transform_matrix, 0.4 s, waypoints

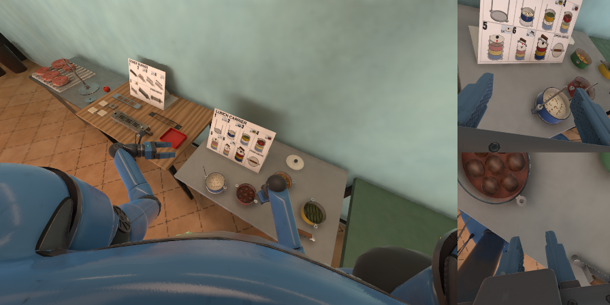R 344 -143 968, 0 1 -100, 48 -88 -1, 30. L 508 378 1087, 44 -79 -43, -75 -58 31, 94. Base. Camera 99 10 1758, 54 7 -84, 14 -99 0
right matrix: 0.877 0.481 -0.003 0.344 0.481 -0.877 0.006 -0.143 0.000 -0.007 -1.000 0.968; gripper: 0.030
left matrix: 0.496 -0.749 0.439 0.508 -0.183 -0.584 -0.790 0.378 0.849 0.312 -0.427 1.087; gripper: 0.094
base: 0.000 0.000 0.000

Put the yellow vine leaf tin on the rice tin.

right matrix: 0.991 0.132 0.000 0.347 0.132 -0.991 -0.001 -0.290 0.000 0.000 -1.000 0.952
left matrix: 0.497 -0.749 0.439 0.508 -0.183 -0.585 -0.790 0.378 0.848 0.312 -0.428 1.087
